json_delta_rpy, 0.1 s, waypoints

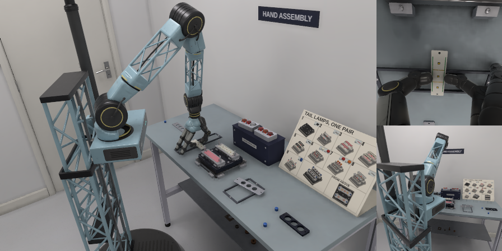R 423 293 10, 1 0 -100, -89 -46 -1, 23, tips 0 -26 157, 30 117 163, 0 20 159, -30 117 164. Base. Camera 405 -1268 936, -1 89 -46, 99 -4 -10

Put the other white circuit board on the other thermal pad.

{"arm": {"position": {"x": 0.2, "y": 0.2, "z": 15.3}, "rotation": {"roll": 0.0, "pitch": 0.0, "yaw": -0.5}, "grip": 0.05, "thumb": {"thumb_x": 0.0, "thumb_y": 2.3, "thumb_z": -0.7}, "index": {"index_x": 0.0, "index_y": -10.9, "index_z": 7.0}, "middle": {"middle_x": 0.0, "middle_y": -3.5, "middle_z": -1.2}, "ring": {"ring_x": 0.0, "ring_y": -7.1, "ring_z": 5.5}}, "base": {"forward": 0.1, "left": 0.0, "turn_left": 0.0}}
